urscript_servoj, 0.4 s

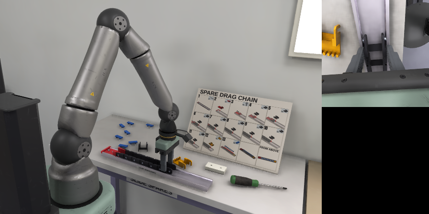R joints 4 23 -23 133 20 27 49, 372 -151 39, 0 0 -100, -100 3 0, 42. Torso joints 531. Base. Camera -469 -567 603, 83 45 -32, 48 -88 2
servoj([0.0696, 0.4047, -0.3995, 2.3190, 0.3449, 0.4703, 0.8483])
rq_move(157)
set_torso([0.531])
set_base([0.000, 0.000, 0.0000])

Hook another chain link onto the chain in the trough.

servoj([0.0780, 0.4171, -0.3905, 2.3189, 0.3550, 0.4599, 0.8397])
rq_move(180)
set_base([0.000, 0.000, 0.0004])
